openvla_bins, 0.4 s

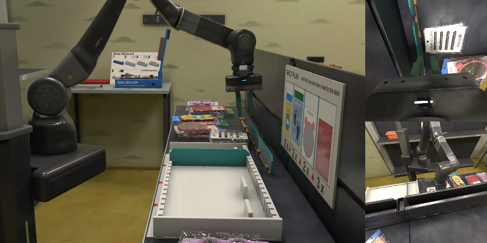R 200 -29 1280, 8 97 21, -100 7 5, 22. Base. Camera 342, 0 -98 -22

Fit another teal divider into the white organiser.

143 140 146 128 126 125 51 128 128 128
